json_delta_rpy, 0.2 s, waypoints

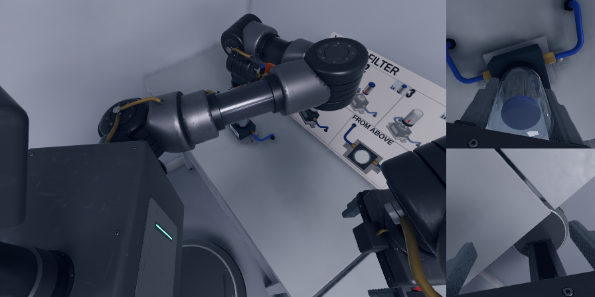R 455 43 1109, 0 0 -100, 0 -100 0, 110. L 298 505 933, -2 0 -100, 1 -100 0, 51. Base. Camera 248 -18 1524, -3 56 -83, 100 -4 -6

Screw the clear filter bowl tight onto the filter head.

{"right": {"position": {"x": -0.1, "y": 0.1, "z": 0.1}}, "left": {"position": {"x": -0.1, "y": 0.2, "z": -0.3}, "grip": 0.59}}
